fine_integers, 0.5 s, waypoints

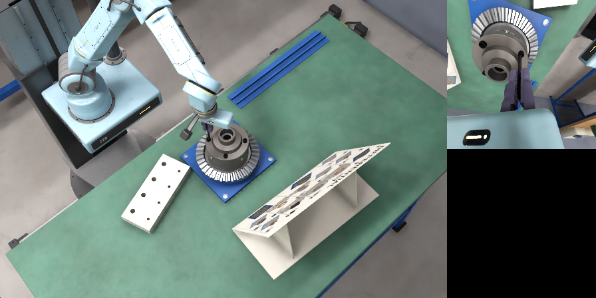R 521 160 192, 0 0 -100, -88 -47 0, 5. Base. Camera 1176 -290 1453, -39 30 -87, 66 75 -4
52075,15991,19164,26876,-16211,42,535,0,0,0

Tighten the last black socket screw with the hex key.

52141,15766,19270,31386,-1648,82,0,1,-61,1
